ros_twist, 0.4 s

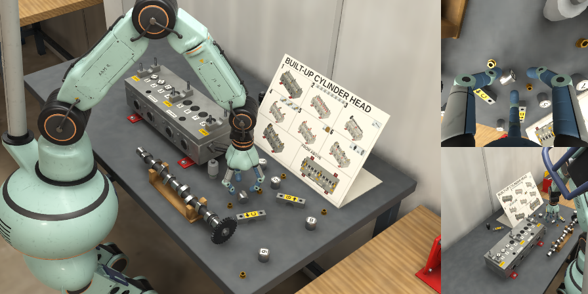R 339 -286 867, 0 -1 -100, 100 5 0, 50, tips 0 -33 147, 28 16 147, -28 16 147. Base. Camera -476 -1208 1988, 49 61 -62, 79 -62 1

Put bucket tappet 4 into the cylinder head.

twist: {linear: {x: 0.002, y: -0.002, z: -0.060}, angular: {x: 0.00, y: 0.00, z: 0.00}}
gripper: {position: 0.049}
thumb: {thumb_x: 0.000, thumb_y: 0.000, thumb_z: 0.000}
index: {index_x: 0.000, index_y: 0.000, index_z: 0.000}
middle: {middle_x: 0.000, middle_y: 0.000, middle_z: 0.000}
cmd_vel: {linear: {x: 0.000, y: 0.000}, angular: {z: 0.000}}
